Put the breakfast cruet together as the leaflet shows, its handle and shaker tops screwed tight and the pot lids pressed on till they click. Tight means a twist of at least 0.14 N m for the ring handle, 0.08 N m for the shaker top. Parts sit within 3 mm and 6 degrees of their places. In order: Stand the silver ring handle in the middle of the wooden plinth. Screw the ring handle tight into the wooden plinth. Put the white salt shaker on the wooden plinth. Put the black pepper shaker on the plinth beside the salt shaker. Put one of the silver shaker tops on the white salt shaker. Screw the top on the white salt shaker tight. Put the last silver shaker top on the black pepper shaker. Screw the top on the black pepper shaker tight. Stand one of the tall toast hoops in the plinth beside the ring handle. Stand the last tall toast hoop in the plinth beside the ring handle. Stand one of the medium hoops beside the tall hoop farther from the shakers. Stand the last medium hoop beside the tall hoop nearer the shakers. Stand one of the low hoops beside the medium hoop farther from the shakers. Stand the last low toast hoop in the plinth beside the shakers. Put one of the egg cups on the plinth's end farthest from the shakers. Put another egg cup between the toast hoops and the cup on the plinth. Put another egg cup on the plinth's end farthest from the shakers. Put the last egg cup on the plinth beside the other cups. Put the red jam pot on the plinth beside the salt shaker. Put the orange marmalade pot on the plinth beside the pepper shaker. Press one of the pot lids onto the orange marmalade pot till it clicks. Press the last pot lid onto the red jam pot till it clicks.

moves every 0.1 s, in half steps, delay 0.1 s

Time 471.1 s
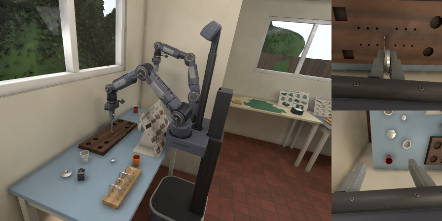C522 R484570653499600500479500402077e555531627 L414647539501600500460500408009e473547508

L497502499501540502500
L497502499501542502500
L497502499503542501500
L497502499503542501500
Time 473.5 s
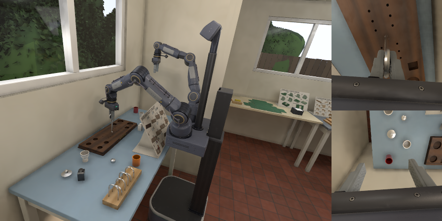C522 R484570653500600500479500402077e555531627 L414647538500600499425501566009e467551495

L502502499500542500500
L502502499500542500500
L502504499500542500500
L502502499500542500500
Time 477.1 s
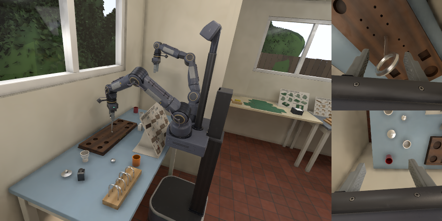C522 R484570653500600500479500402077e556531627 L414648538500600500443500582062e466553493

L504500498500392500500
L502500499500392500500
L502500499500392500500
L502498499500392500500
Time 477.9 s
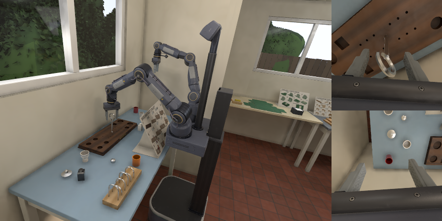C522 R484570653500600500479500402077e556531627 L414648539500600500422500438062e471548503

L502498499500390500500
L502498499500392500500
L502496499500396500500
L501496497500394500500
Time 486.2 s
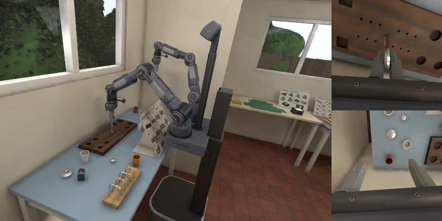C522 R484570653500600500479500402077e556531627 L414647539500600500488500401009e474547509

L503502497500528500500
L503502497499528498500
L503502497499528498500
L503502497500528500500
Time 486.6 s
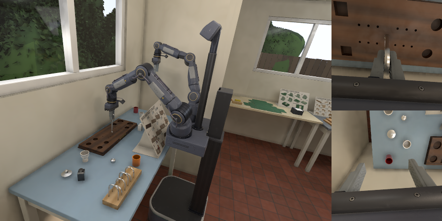C522 R484570653500600500479500402077e556531627 L414647539500600500468500405009e473547507

L503502497500530500500
L503502497500528500500
L503502497500528500500
L503504497500528500500
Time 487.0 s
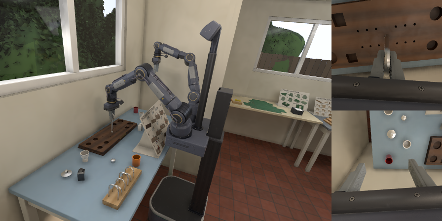C522 R484570653500600500479500402077e556531627 L414647539500600501449500414009e472547506

L503502497500528500500
L502502495500528500500
L502502495500528500500
L502504495500528500500
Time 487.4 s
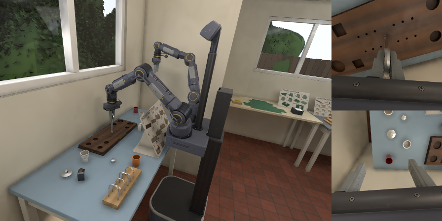C522 R484570653500600500479500402077e556531627 L414647539500600501432500427009e472548504

L502504495500528500500
L502502495500528500500
L502502495500528500500
L502502495500528500500
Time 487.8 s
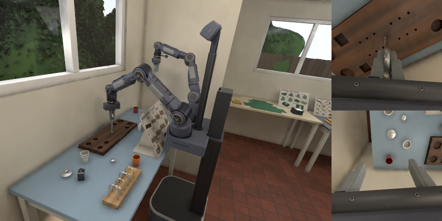C522 R484570653500600500479500402077e556531627 L414647539500600501418500443009e471548503

L502504495500528500500
L502502495500528500500
L502502495497528499500
L502504495497528499500
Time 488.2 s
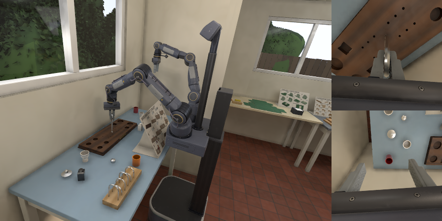C522 R484570653500600500479500402077e556531627 L414648539500600501408500461009e470549501

L502502495500528500500
L502502495500528500500
L502504495500528500500
L502504495498528501500
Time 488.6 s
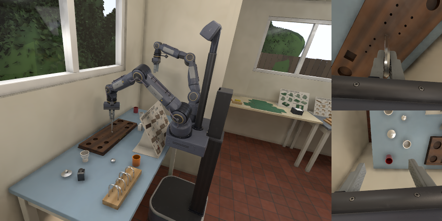C522 R484570653500600500479500402077e556531627 L414648539500600501402500481009e470549500

L502502495498528501500
L502502495500528500500
L502502495500528500500
L502504495498526501500
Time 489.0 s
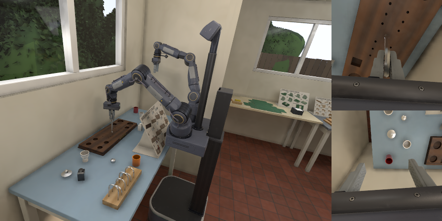C522 R484570653500600500479500402077e556531627 L414648539500600501400500502009e469550498

L500502496498528501500
L500502496498528501500
L500504496498528501500
L500504496500528500500
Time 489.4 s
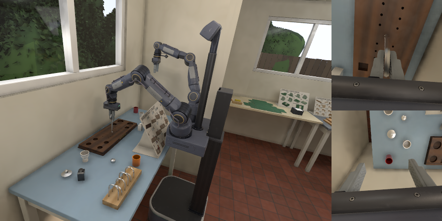C522 R484570653500600500479500402077e556531627 L414648539500600501403500522009e468550497

L500502496500528500500
L500502496498528501500
L500502496498528501500
L500502496500528500500
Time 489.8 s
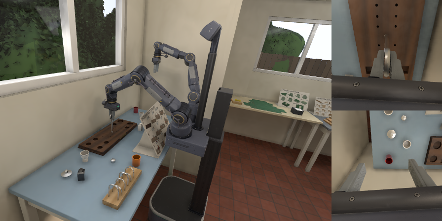C522 R484570653500600500479500402077e556531627 L414648539501600500409500542009e468551496

L500504496500528500500
L500502496498528501500
L500502496498530501500
L500502496500528500500
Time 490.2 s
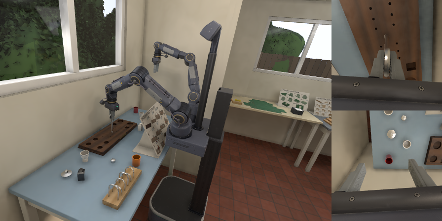C522 R484570653500600500479500402077e556531627 L414648539501600500420500560009e467552494

L500504496500528500500
L500502496500528500500
L500502496500524500500
hold
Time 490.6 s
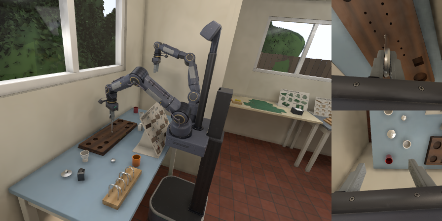C522 R484570653500600500479500402077e556531627 L414648539501600500434500575009e467553493

hold
L500502496498502501500
L500502496498510501500
L500502496498520501500
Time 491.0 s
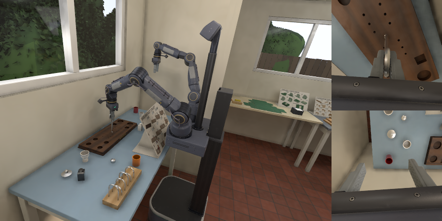C522 R484570653500600500479500402077e555531627 L414648539501600500439500579009e466553493

L500502496500524500500
L500504496500526500500
L500502496498526501500
L500502496498526501500
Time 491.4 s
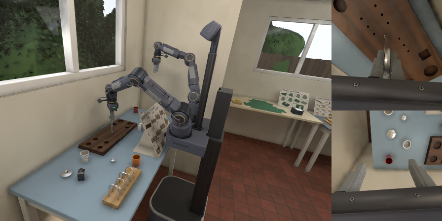C522 R484570653500600500479500402077e555531627 L414648539501600500453500588009e466553492

L500502496500526500500
L500502496500526500500
L500502496501526502500
L501502497501526502500
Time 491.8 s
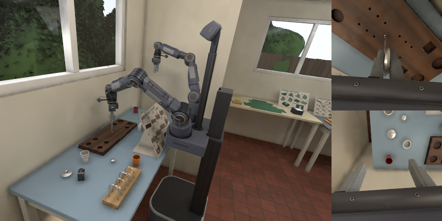C522 R484570653500600500479500402077e555531627 L414648539501600500470500596009e465554491

L501502497498526501500
L500502496498526501500
L500502496500526500500
L501502497500526500500
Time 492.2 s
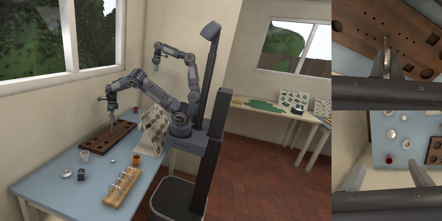C522 R484570653500600500479500402077e556531627 L414648539501600500490500599009e465555490

L501502497500528500500
L501502497500526500500
L501502497500526500500
L501502497500526500500
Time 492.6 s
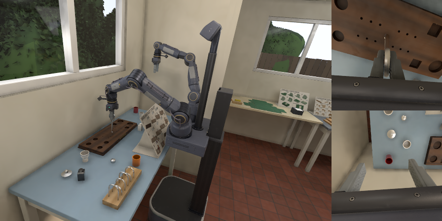C522 R484570653500600500479500402077e556531627 L414648539501600500509500600009e465556489

L501502497500526500500
L501502497500526500500
L501502497500518500500
hold
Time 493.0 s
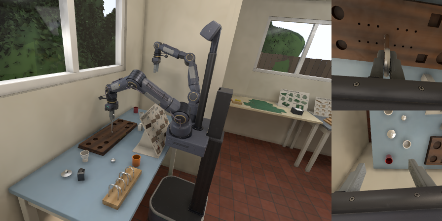C522 R484570653500600500479500402077e556531627 L414648539500600500529500596009e464556488

hold
L502498499
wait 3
L501498497500500500540
L501498497500500500540
L502498499500500500540
L502498499500500500540
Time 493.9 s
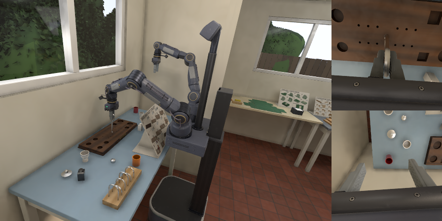C522 R484570653500600500479500402077e556531627 L414648539501600500531500595009e464556487

L502498499500500500540
L502500499500500500537
hold
hold
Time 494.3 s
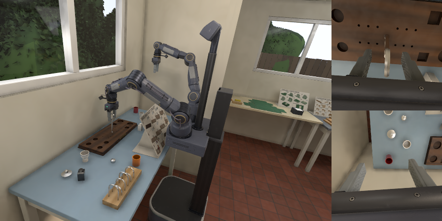C522 R484570653500600500479500402077e556531627 L414648538501600500531500595060e464556487

hold
L501498497501484502500
L501500497501456502500
L502500499500430500500
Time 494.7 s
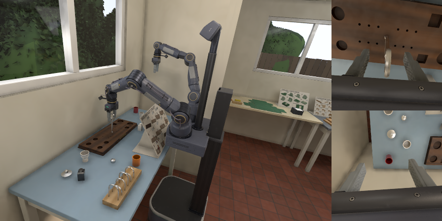C522 R484570653500600500479500402077e556531627 L414648538500600500522500598061e464556488

L502500499500412500500
R502498499 L501498497500400500500
L502498499500394500500
L502498499500394500500
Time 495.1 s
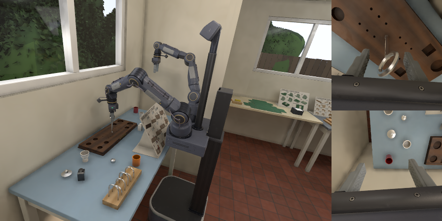C522 R484570653500600500479500402077e556531627 L414648538500600500456500590061e466554491

L502498499500390500500
L502498499500392500500
L500498500500394500500
L500498500500392500500
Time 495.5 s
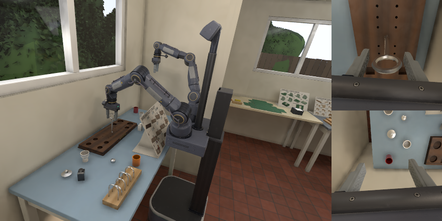C522 R484570653500600500479500402077e555531627 L414648538500600500404500529061e468551496

L502500499500392500500
L504500498500392500500
L504498498500394500500
L502498499500400500500
